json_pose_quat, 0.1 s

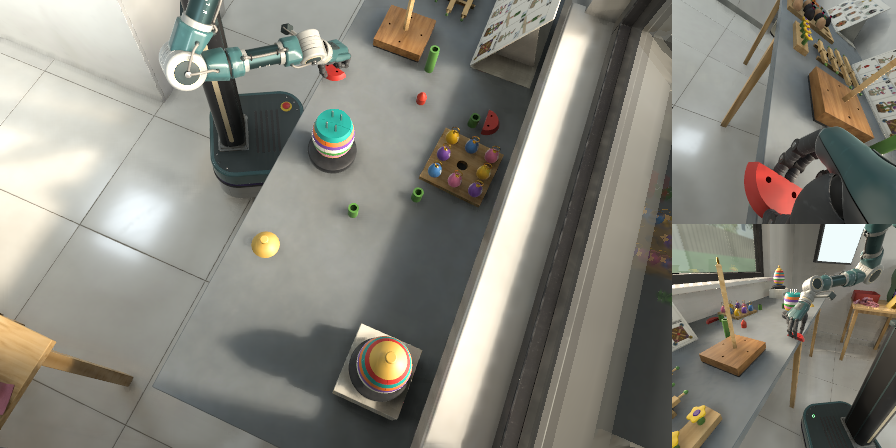R 267 -172 819, 1 2 -100, 74 67 2, 34, tips 15 21 124, 23 69 126, 6 70 125, -10 41 60, -21 40 55. Base. Camera 125 -1168 2061, 8 37 -93, 99 -11 4
{"arm": {"position": [0.267, -0.172, 0.819], "rotation": [0.003, 0.408, 0.913, 0.009], "gripper": 0.034, "thumb": [0.015, 0.021, 0.124], "index": [0.023, 0.069, 0.126], "middle": [0.006, 0.070, 0.125], "ring": [-0.010, 0.041, 0.060], "little": [-0.021, 0.040, 0.055]}, "base": [0.000, 0.000, 0.000]}

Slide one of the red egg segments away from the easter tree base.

{"arm": {"position": [0.263, -0.170, 0.819], "rotation": [0.002, 0.458, 0.889, 0.007], "gripper": 0.019, "thumb": [0.016, 0.026, 0.123], "index": [0.023, 0.066, 0.125], "middle": [0.006, 0.068, 0.124]}}
